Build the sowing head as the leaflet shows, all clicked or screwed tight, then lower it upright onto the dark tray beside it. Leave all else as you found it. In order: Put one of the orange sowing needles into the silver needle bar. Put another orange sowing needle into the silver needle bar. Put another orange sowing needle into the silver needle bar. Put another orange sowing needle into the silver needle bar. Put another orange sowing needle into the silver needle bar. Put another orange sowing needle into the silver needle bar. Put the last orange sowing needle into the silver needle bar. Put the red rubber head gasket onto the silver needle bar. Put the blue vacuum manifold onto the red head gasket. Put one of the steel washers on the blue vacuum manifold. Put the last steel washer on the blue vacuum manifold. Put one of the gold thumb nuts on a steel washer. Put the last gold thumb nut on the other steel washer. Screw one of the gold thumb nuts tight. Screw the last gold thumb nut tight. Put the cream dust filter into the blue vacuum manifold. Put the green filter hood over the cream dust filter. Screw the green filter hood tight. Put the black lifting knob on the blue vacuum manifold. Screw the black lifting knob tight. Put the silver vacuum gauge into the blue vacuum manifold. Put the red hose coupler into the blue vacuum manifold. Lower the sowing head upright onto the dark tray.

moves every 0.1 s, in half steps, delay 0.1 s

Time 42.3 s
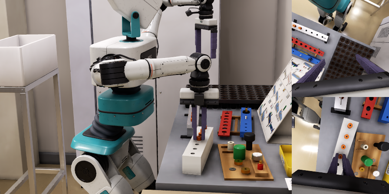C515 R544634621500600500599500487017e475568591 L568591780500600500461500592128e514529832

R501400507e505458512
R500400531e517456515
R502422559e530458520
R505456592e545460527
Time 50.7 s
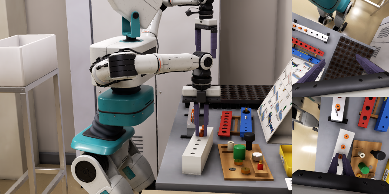C515 R547637631500600500599500487017e482565593 L568591780500600500461500592128e514529832

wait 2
R500482500
R500458500
R500426500e496472507
R500402504e498460513
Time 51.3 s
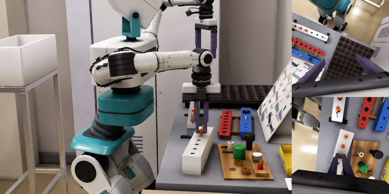C515 R546630631500600500599500487017e481562594 L568591780500600500461500592128e514529832

R500404527e511456519
R500424554e526460524
R503456589e544460533
R505484616e557462542
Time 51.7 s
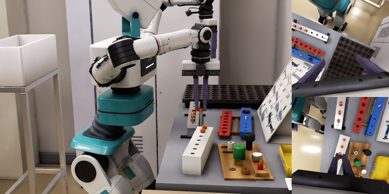C515 R547612640501600500599499487017e486552599 L568591780500600500461500592128e514529832

R505496630e565462553
R504500631e566464560
R504502631e567468567
R505502632e567472576
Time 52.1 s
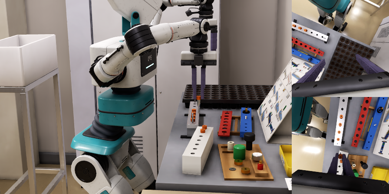C515 R547611668500600499599500487017e501544613 L568591780500600500461500592128e514529832

R505500632e564474583
R505500632e559476592
R505500632e554482598
R505504628e547488599
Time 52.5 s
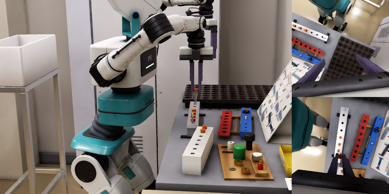C515 R548611697500600499599500487017e514539634 L568591780500600500461500592128e514529832

R506518608e539498587
R504534582e531508567
R503542548e521514538
R504538520e513514511
